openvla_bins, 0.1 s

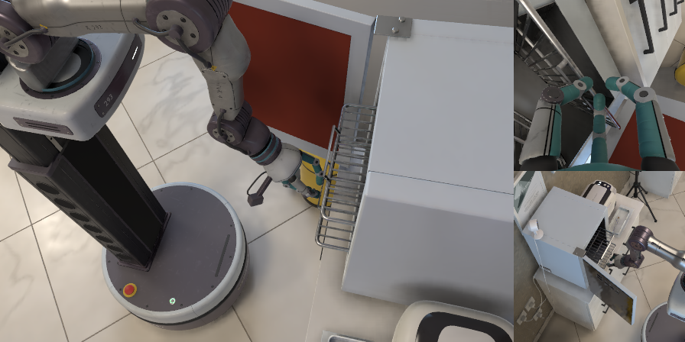R 112 33 834, 69 52 51, -12 -61 78, 18, tips 0 -16 123, 14 8 123, -14 8 123. Camera 890, -10 -51 -86

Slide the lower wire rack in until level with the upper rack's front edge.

129 128 127 128 128 128 40 128 128 128 128 128 128 128 128 128
